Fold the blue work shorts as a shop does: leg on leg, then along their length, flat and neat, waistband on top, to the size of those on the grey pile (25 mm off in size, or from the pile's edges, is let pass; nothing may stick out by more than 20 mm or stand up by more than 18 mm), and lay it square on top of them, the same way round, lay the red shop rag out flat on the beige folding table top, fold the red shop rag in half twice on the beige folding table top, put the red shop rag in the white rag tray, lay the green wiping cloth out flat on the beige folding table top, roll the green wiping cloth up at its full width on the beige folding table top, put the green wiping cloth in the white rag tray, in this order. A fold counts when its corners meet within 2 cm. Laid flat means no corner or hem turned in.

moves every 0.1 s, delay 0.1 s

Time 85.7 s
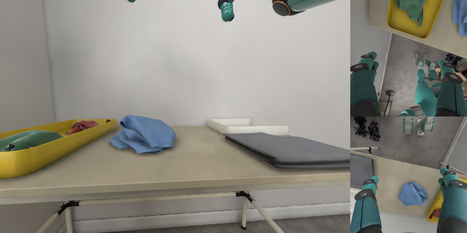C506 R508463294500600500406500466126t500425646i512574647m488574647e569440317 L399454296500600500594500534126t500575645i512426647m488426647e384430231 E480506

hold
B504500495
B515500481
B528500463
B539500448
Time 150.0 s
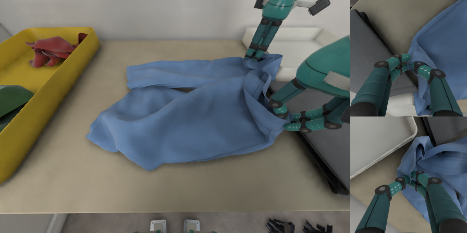C554 R560543341500600500453500411000t500495646i512505648m488503647e601461283 L558546285513599505414509550000t500508645i512496645m488498646e486452282 E500554

R498487505501514500500 L498490496
R497489505502515501500t500530480 L498490497
R498490505502515501500 L497490497500500499500
R498491506502514501500e499492500 L497490497
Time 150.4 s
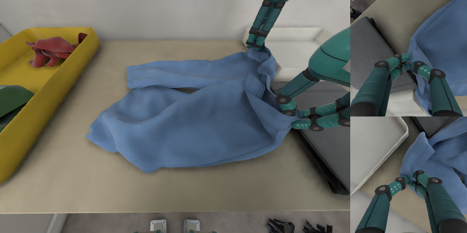C554 R559537343499600502435501424000t500496646i512505648m488503647e601458283 L557542283513599504414509550000t500508645i512496645m488498646e484448283 E500554

R496491506503514501500 L498490497
R496491506503515501500 L498490497
R496492506502515501500 L497491497500500499500
R496493507502515501500 L498491497
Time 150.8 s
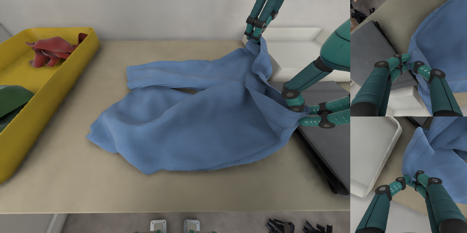C554 R558533345499600506420503441000t500496646i512505648m488503647e601455284 L556537281514599504414510550000t500508645i512496645m488498646e482444283 E500554

R495494508503515501500 L498490498
R495495508503514501500m500478487 L498490498501500500500
R495496508503514501500 L497490498501500499500
R495497508502514501500 L497491498
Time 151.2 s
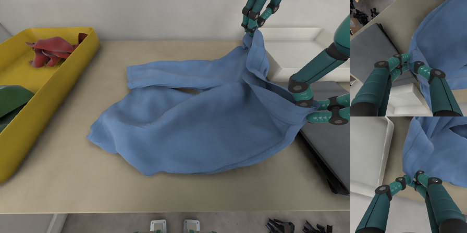C554 R556530349499599510408503460000t500496646i512505648m488503647e599454285 L555533280515599505414510550000t500508645i512496645m488498646e481441284 E500554

R495497507502513501500 L497492499
R496499506502511501500 L498494499
R497500505502508501500 L499495499
R498500503501504500500
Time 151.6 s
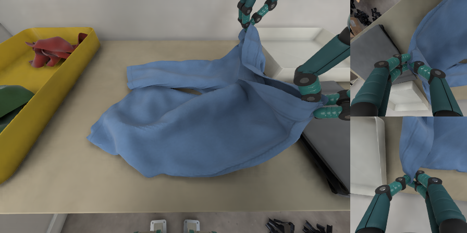C554 R554529352500599514402503479000t500496646i512505648m488502647e597454286 L554530280516599506414511550000t500508645i512496645m488498646e479438284 E500554

hold
hold
hold
hold
R496495500501501501500 L496495499500500499500
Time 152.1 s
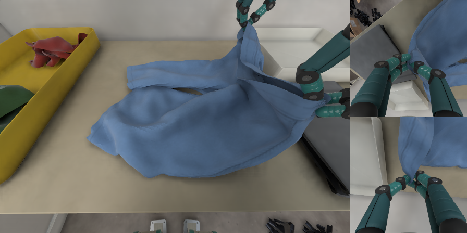C554 R553529353500599514402503482000t500496646i512505648m488502647e596454286 L554529280516599506414511550000t500508645i512496645m488498646e479437284 E500554

R492489500502501501500e499491500 L492489498501500499500
R488483501503501501500 L488483499
R485480501503501502500 L485480499501500499500
R483477502504501502500 L482477499501500499500
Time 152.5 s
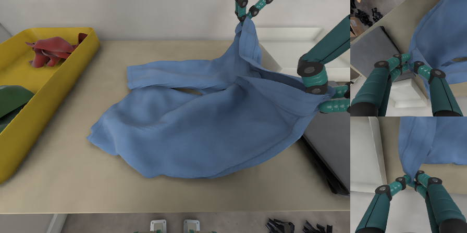C554 R550525353499598517401502484000t500496646i512505648m488502647e596451286 L551524279517598507414511550000t500508645i512496645m488498646e475433284 E500554

R481475503504502502500 L480475499502500499500
R481475502504502502500 L479475498
R479476501504502502500 L480475498501500499500
R480476502504502502500 L480475499502500499500e478477495
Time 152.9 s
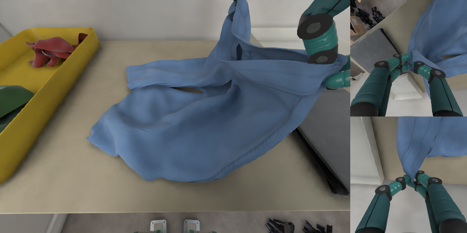C554 R542514354497597523401500486000t500496646i512505648m488502646e594447286 L542514279519598509414512550000t500508645i512496645m488498646e465424285 E500554

R481475503505501502500 L480475499
R480475502505501502500e491485501 L479475499501499500500
R479475502504502502500 L479476499502499499500
R479475502504502502500 L479475499502500499500
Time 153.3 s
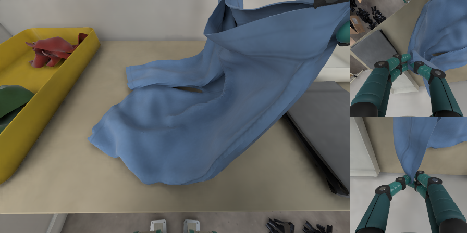C554 R533504355495595530401498488000t500496646i512505648m488502646e590441287 L533503278520597512414512550000t500508645i512496645m488498646e455414283 E500554

R479476502505501502500 L479476499501500500500
R479476503505501502500 L479476500502500499500
R479476503505501503500 L478476500502500499500
R479477501504500504500 L477477500502499499500
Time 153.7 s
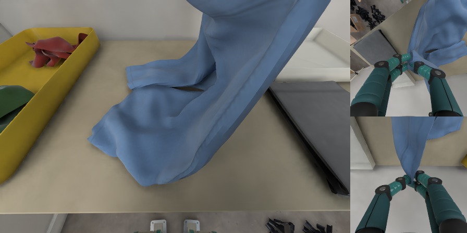C554 R524492357493593537401496490000t500496646i512505648m488502646e585436288 L524492278522596515415512551000t500508645i512496645m488498646e442408279 E500554

R479476499504499504500 L478477499503498499500
R480475500505500504500 L479477499503498499500
R480475501505500504500e491488499 L479477499502499499500
R479476501505499505500 L478476499502499498500
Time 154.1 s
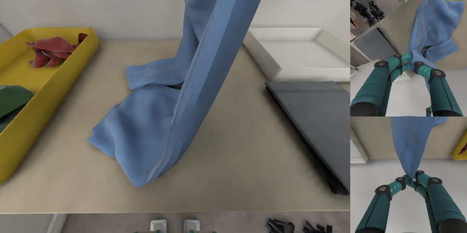C554 R515482357488590543401491490000t500496646i512505648m488502646e581433288 L514482278524595519414511549000t500508645i512496645m488498646e430403274 E500554

R479477501505499505500 L478476499503498498500
R479477501505499504500 L478476499503498499500
R479476502505499504500 L478477499503499499500
R479476502504500505500 L478477500503499499500
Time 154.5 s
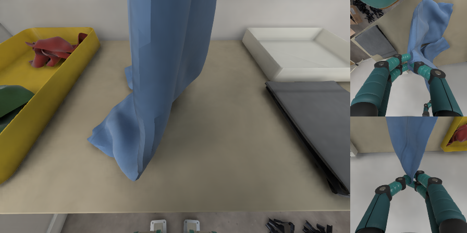C554 R505471358481585549402486487000t500496646i512505648m488502646e577428288 L504471278526594524413512548000t500508645i512496645m488498646e416400267 E500554

R479476502504500505500 L478477500502498498500e473498479
R478477501505499504500e487489498 L478477500502499498500
R478477500505499504500 L478477500503499499500
R478477499505499504500 L477476499503498499500
